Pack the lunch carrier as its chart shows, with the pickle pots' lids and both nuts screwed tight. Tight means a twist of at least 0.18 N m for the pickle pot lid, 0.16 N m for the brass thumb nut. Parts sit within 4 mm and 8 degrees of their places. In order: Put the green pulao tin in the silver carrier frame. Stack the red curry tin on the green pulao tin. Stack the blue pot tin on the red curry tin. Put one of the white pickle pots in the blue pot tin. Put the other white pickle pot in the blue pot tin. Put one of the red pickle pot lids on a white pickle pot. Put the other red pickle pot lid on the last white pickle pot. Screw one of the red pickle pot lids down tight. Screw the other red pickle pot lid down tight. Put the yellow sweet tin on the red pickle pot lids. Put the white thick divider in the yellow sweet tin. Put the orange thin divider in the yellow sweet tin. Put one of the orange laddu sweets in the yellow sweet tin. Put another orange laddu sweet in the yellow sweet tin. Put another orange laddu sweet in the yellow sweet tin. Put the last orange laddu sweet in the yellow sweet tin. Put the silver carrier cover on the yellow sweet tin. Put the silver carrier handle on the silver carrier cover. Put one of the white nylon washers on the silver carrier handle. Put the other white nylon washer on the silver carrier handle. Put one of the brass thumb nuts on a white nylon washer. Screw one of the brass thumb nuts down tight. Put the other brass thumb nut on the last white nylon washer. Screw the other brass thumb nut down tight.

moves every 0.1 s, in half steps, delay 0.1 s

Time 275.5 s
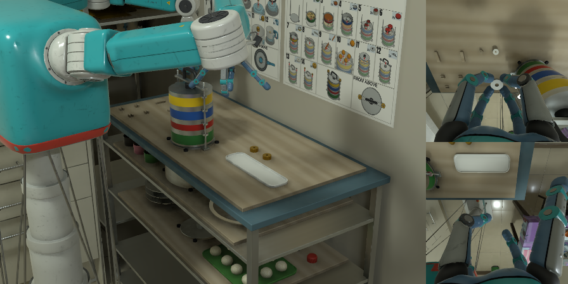C523 R507612602501600500477500403030t500478623i596500609m500522623r410500614e502565529 L480632724500600500597500475019t500516623i516500623m500484622r484500623e408568729

L512420441
L515438429
L516464415
L519486407498498500500
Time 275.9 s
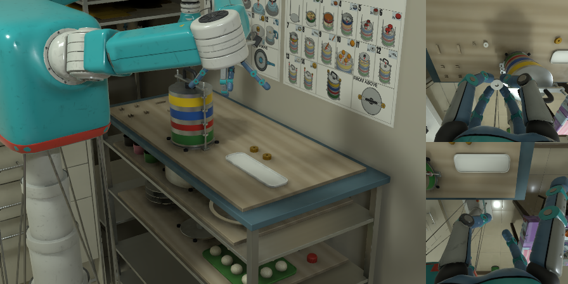C523 R507612602501600500477500403030t500478623i596500609m500522623r410500614e502565529 L483617710500600500597500475019t500516623i516500623m500484622r484500623e413561722

L519496399
L520498395
L520500393
L522500398
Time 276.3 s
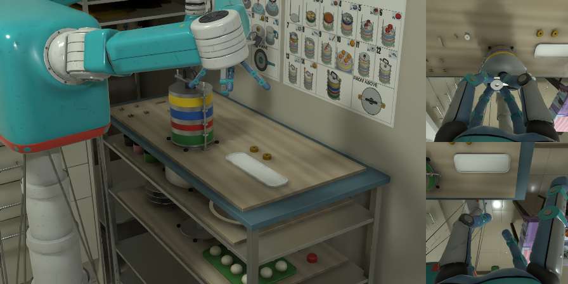C523 R507612602501600500477500403030t500478623i596500609m500522623r410500614e502565529 L487617687499600500597501476019t500516623i516500623m500484622r484500623e420561710

L518500411
L513502429
L506512452
L504520478
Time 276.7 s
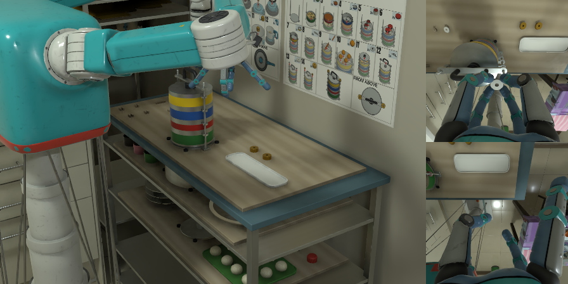C523 R507612602501600500477500403030t500478623i596500609m500522623r410500614e502565529 L491618669499600500597501476019t500516623i516500623m500484622r484500623e425562698

L501514492
hold
hold
hold
